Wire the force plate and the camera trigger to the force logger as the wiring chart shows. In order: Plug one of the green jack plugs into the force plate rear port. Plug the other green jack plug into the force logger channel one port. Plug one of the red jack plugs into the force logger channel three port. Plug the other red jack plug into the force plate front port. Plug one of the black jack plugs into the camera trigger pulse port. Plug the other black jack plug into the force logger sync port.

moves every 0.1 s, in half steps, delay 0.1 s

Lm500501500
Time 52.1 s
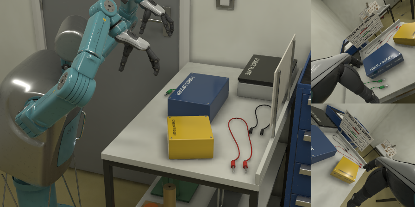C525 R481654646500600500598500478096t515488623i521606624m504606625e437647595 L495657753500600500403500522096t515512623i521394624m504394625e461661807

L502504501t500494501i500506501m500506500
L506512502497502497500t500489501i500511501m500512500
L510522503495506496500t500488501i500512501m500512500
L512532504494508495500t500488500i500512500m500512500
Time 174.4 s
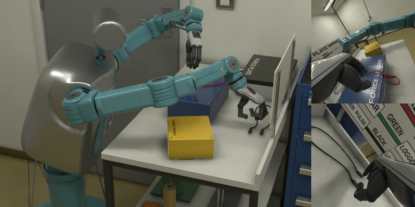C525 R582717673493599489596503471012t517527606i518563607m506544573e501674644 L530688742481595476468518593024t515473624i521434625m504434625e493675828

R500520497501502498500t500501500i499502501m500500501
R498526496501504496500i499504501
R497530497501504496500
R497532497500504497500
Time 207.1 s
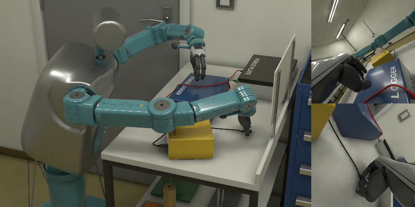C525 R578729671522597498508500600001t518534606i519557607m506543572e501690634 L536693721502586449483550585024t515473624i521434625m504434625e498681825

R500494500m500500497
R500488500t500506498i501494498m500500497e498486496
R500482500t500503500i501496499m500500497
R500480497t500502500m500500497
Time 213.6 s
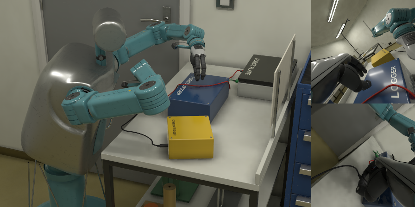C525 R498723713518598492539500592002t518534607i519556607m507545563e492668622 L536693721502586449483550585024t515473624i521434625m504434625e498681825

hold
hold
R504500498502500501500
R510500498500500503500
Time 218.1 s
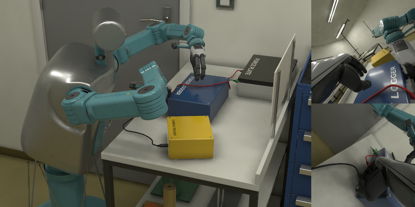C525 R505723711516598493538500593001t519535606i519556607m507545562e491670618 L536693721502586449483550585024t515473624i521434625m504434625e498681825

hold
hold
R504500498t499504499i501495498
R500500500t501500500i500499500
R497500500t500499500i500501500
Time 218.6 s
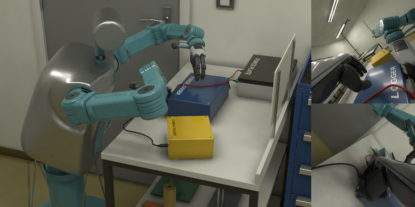C525 R505723710516598493538500592001t519535606i519556607m507545562e491670618 L536693721502586449483550585024t515473624i521434625m504434625e498681825

R497500500t500498500i500502500
Rt500498500i500502500
Rt500497501i500503499
R499500502498500493500t500498500
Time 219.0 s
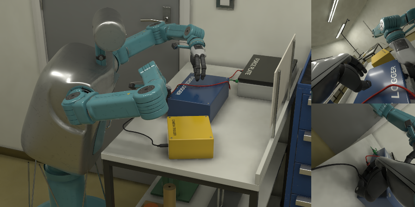C525 R505723710516598493538500592005t519532606i519559607m507545562e491670618 L536693721502586449483550585024t515473624i521434625m504434625e498681825

R496500502496500489500t499500500i499503500m500499504
R496500502494498485500m500499506
R499500502494500485500m500500506
R499500502494500485500t499500500i500501501m500500506
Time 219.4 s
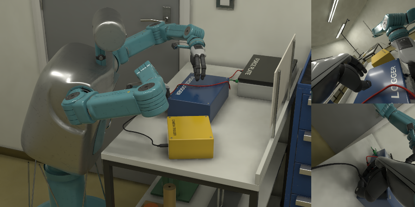C525 R504723711524596490538500593007t519532606i518562607m507544567e491669620 L536693721502586449483550585024t515473624i521434625m504434625e498681825

R497500500493500487500m500500505
Rm500499504
R500502500498500496500m500500502
R500502500m500500501
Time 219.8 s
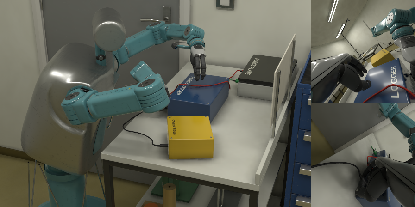C525 R504723711532594487538500592007t518531606i518563608m507544573e492667623 L536693721502586449483550585024t515473624i521434625m504434625e498681825

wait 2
Rm500500501
hold
Rt500505500i501495500
hold
R501500498i500495500
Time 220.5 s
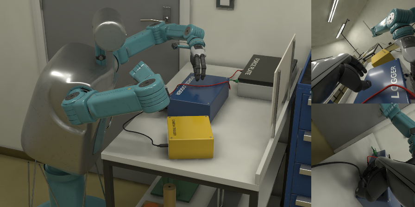C525 R504723711532594487538500592005t518532606i518562608m507544574e492667623 L536693721502586449483550585024t515473624i521434625m504434625e498681825

Rt500497500i500495500
Rt500502498i500496498m500500499
Rt501508495i502492495m500500497
Rt501513493i502490493
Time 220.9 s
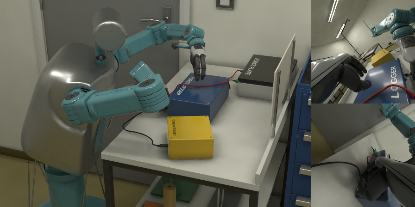C525 R504723711532594487538500592002t518534606i519556608m507544574e492667623 L536693721502586449483550585024t515473624i521434625m504434625e498681825

Rt501511494m500500497
Rt501512494i502489494m500500497
Rm500500497
R503500500m500500497
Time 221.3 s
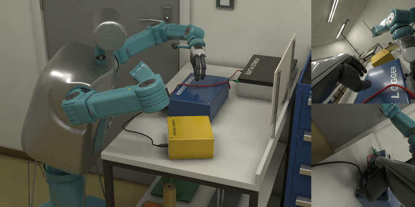C525 R504723710532594487538500592000t518536605i519556607m507544570e492667623 L536693721502586449483550585024t515473624i521434625m504434625e498681825

R506502499m500500497
R507502498
R510502498t501511495m500500497
hold
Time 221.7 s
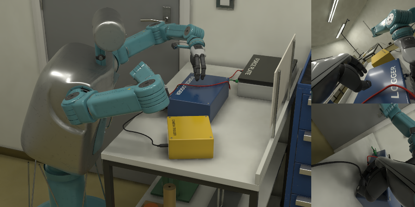C525 R505723710532594487538500593000t518536605i519556607m507544566e492667622 L536693721502586449483550585024t515473624i521434625m504434625e498681825

R511500496
R512500494m500501498
R512502494
R513502493
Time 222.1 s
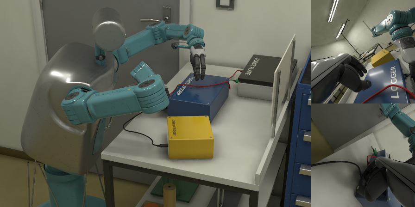C525 R505723710532594487538500593000t519536605i519556607m507544564e492667622 L536693721502586449483550585024t515473624i521434625m504434625e498681825

R512502494
R512502494
R512502494
R515502494
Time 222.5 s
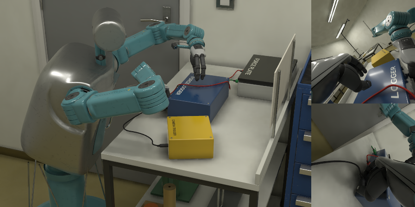C525 R506723710532594487538500593000t519536605i519556607m507545563e492668622 L536693721502586449483550585024t515473624i521434625m504434625e498681825

R515502494
R516502493
R516502493
hold
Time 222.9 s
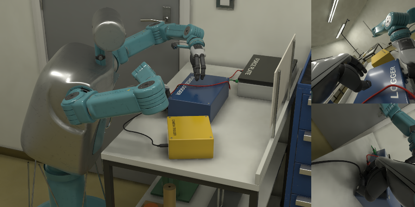C525 R506723710532594487537500593000t520536605i519556607m507545563e492668621 L536693721502586449483550585024t515473624i521434625m504434625e498681825

R514502496
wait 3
R510502498
R507500498e497492500
R503500500
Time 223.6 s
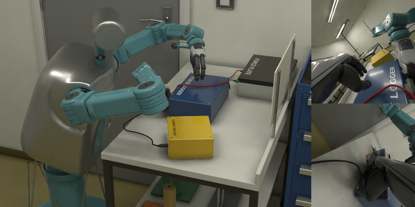C525 R507723709532594487537500593000t520535605i519556607m507545563e492668621 L536693721502586449483550585024t515473624i521434625m504434625e498681825

R502500501t498511495i502489494
R500500500
R499500502
hold
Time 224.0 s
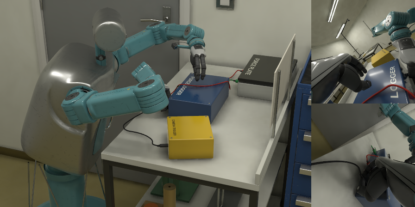C525 R506723710532594487538500592000t518535605i520556607m507545563e491667622 L536693721502586449483550585024t515473624i521434625m504434625e498681825

R499498502
hold
hold
hold
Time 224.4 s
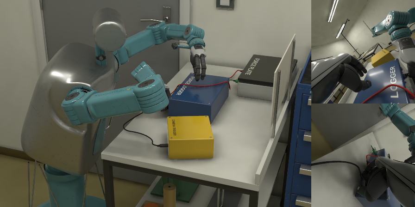C525 R506723710532594487538500592000t517535606i520556607m507545563e491666622 L536693721502586449483550585024t515473624i521434625m504434625e498681825

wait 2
Rt500506497i500494497
R502500501t500501500i500499500
Rt500499500i500501500
Rt500499500i501501500
Rt499498499i500502499
R502498501t500497500i500503499
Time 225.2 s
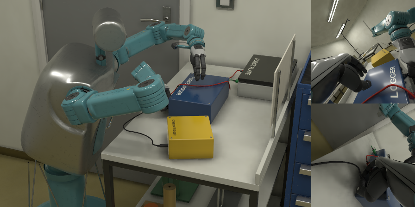C525 R506723710532594487538500592003t518534606i520558608m507545563e491666622 L536693721502586449483550585024t515473624i521434625m504434625e498681825

R500486503t499492500i499510499m500499504
R497468503t499485500i498514500m500498507
R496450502t498487501i497515501m500498507
R497436497t499492501m499500506
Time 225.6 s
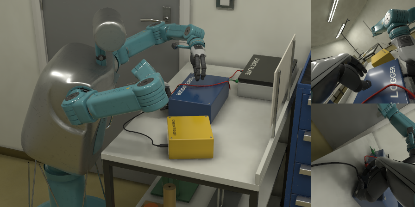C525 R506718710532594487538500592020t517522606i518570607m507543568e490663622 L536693721502586449483550585024t515473624i521434625m504434625e498681825

R495430493500502503500t500497500m499501504
R497430487502504504500m500501503
R498432477503506505500e469472478
R498436468503508505500m500500501
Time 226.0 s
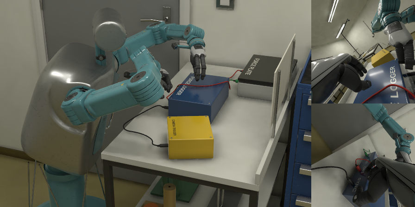C525 R505706709531594487539500592028t516517607i516577608m506544573e486659620 L536693721502586449483550585024t515473624i521434625m504434625e498681825

R498438458504510508500
R502444450504512508500
R501452444504514508500
R500458440505514509500
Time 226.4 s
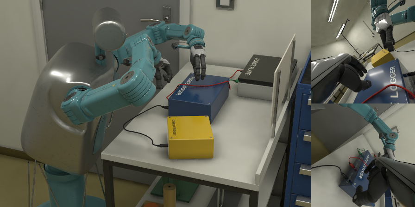C525 R505693701525596488546499589028t516517607i516577608m506544574e479656612 L537693721502586449483550585024t515473624i521434625m504434625e498681825

R498464436505514509500
R497470433504514508500
R491474431503516505500e453508457
R488480429502516504500e448510456
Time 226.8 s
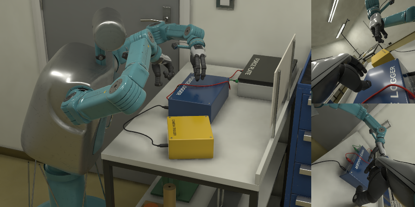C525 R504685687518598490554499584028t516517607i516577608m506544574e472658603 L536693721502586449483550585024t515473624i521434625m504434625e498681825

R488482426502514504500e450514460
R492484427502514504500
R490486427502514504500
R488488429502514504500
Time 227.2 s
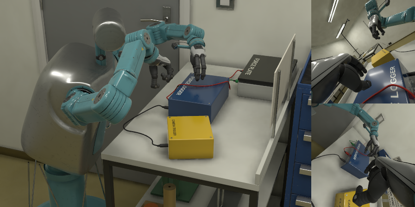C525 R502681672514598490563499578028t516517607i516577608m506544574e461661594 L536693721502586449483550585024t515473624i521434625m504434625e498681825

R488488429500514503500
R489490432500516503500
R488492429500516503500
R488494426502514501500
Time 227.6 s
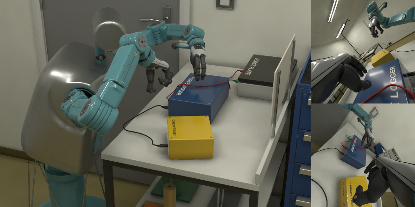C525 R499679657511599490571499571028t516517607i516577608m506544574e452667587 L536693721502586449483550585024t515473624i521434625m504434625e498681825

R488496426502514501500
R487496427500514503500
R487496427500514503500
R487496427502514501500
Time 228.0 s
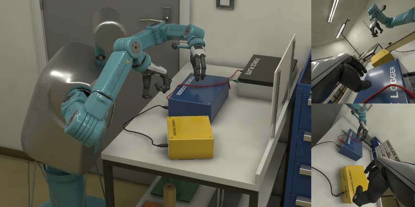C525 R496678642509599490578499563028t516517607i516577608m506544574e443673582 L536693721502586449483550585024t515473624i521434625m504434625e498681825

R487496427502514501500
R486496429500514503500
R486494429500514503500
R484494428502514501500
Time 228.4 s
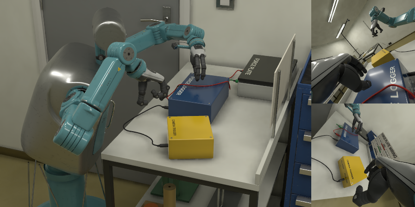C525 R493677627507599491584499555028t516517607i516577608m506544574e434678580 L536693721502586449483550585024t515473624i521434625m504434625e498681825

R484494428502514501500
R487494427500514503500
R488494429499514502500
R487494433500514500500
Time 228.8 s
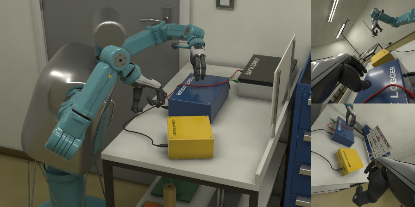C525 R490676612505600492589499546028t516517607i516577608m506544574e429682579 L536693721502586449483550585024t515473624i521434625m504434625e498681825

R487494443500512500500
R491496457500510503500
R496498476
hold
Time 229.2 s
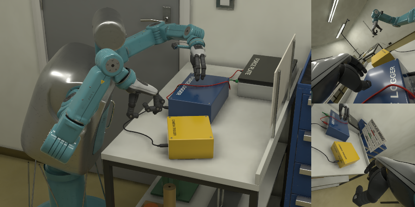C525 R487675600503600492592500538028t516517607i516577608m506544574e426684579 L536693721502586449483550585024t515473624i521434625m504434625e498681825

R500500500
hold
hold
L500488500t500505500i500495500m500494500
L502474501t500511500i500489500m500489500
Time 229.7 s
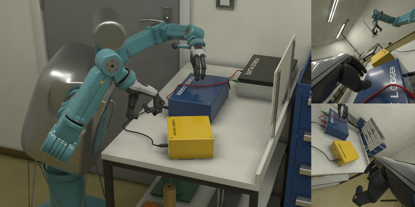C525 R487675599503600492593500538028t516517607i516577608m506544574e426684579 L536693721502586449483550585024t515473624i521434625m504434625e498681825

L500456500t500515500i500485500m500485500
L497446497t500513500i500487500m500487500
L494442495i500493500
L489440494t500504500m500497500
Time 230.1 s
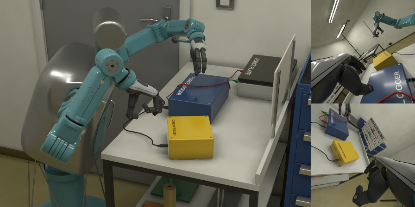C525 R487675599503600492593500538028t516517607i516577608m506544574e426684579 L536685721502586449483550585054t515487624i521419625m504419625e498678824

L488442493e500464487
L483444489
L479446485
L476446485
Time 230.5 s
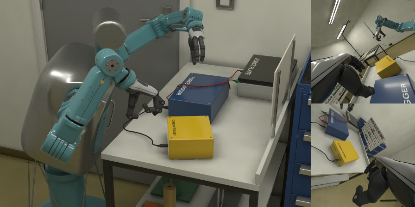C525 R487674599503600492593500538028t516517607i516577608m506544574e426684579 L534673719502586449483550585060t515491624i521416625m504416625e498672821

L476446485
L477448487
L480460489
L486470491
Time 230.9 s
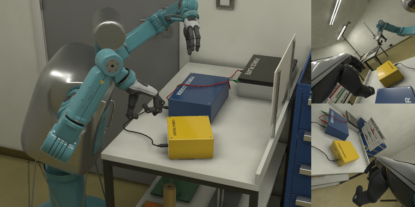C525 R487675599503600492593500538028t516517607i516577608m506544574e426684579 L529662716502586449483550585060t515491624i521416625m504416625e498666818

L493482497
Le497490497
L500500500
hold
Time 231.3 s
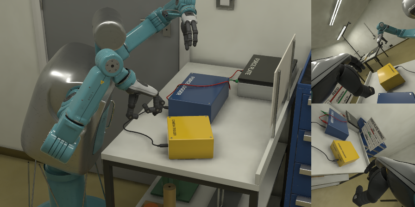C525 R487675599503600492593500538028t516517607i516577608m506544574e426684579 L527657715502586449483550585060t515491624i521416625m504416625e498663817

hold
hold
hold
hold
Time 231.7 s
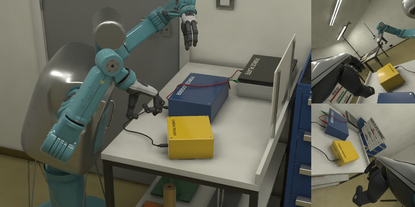C525 R487675599503600492593500538028t516517607i516577608m506544574e426684579 L527658715502586449483550585060t515491624i521416625m504416625e498663817

hold
hold
hold
hold
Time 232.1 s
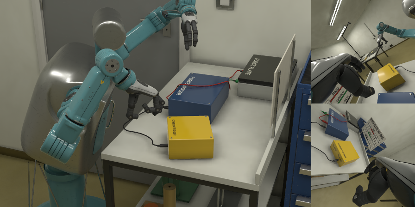C525 R487675599503600492593500538028t516517607i516577608m506544574e426684579 L527658715502586449483550585060t515491624i521416625m504416625e498663817

done
